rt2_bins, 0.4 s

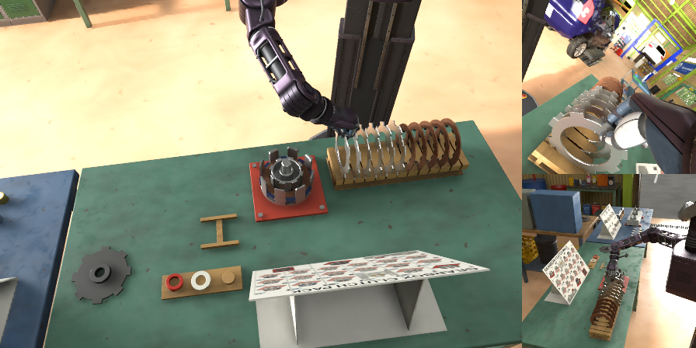R 491 -81 176, -5 16 -98, -31 94 17, 0, tips 12 35 104, 18 45 105, 4 45 105, -8 36 47, -18 35 43. Base. Camera 1153 -117 912, -56 -17 -81, -20 98 -6

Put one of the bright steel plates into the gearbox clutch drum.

0 128 128 203 128 128 128 255 128 128 128 128 128 128 128 128 128 128 128 128 128 128 128 128 128 128
